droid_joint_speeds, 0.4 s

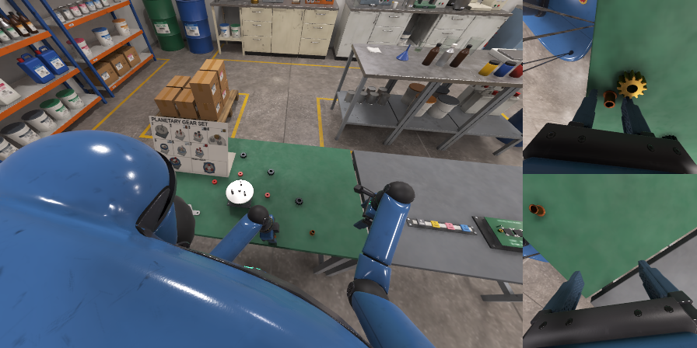R joints -4 21 94 3 -112 97, 561 -170 120, 6 6 -100, 100 -2 6, 94. L joints -11 -22 122 13 -89 -50, 323 118 19, 14 -25 -96, 89 46 0, 42. Torso joints 722. Base. Camera 92 38 818, 50 31 -81, 53 -85 0

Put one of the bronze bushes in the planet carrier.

[0.00, 0.00, 0.00, 0.00, 0.00, 0.00, 0.00, 0.00, 0.00, 0.00, 0.00, 0.00, 0.00, 0.86, 0.000, 0.000, 0.000, 0.000]
